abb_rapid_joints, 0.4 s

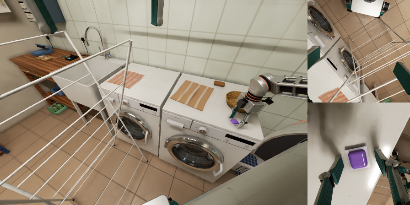R joints 39 96 -62 101 -112 79 88, 367 -650 23, 0 0 -100, -97 26 0, 68. L joints 143 2 -89 74 -87 132 -148, 341 -39 539, 0 0 -100, 0 100 0, 144. Torso joints 331. Camera 119 -29 575, 70 -26 -67, -35 -94 0
T_ROB_R: MoveAbsJ [39.3,96.0,-61.7,101.0,-111.9,79.5,88.5], vmax, fine, tool0;
T_ROB_R: g_MoveTo 68.1;
T_ROB_L: MoveAbsJ [143.4,2.3,-88.7,74.4,-86.7,132.5,-148.3], vmax, fine, tool0;
T_ROB_L: g_MoveTo 144.0;
Set_torso [331.4];

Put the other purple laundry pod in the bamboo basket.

T_ROB_R: g_MoveTo 23.9;
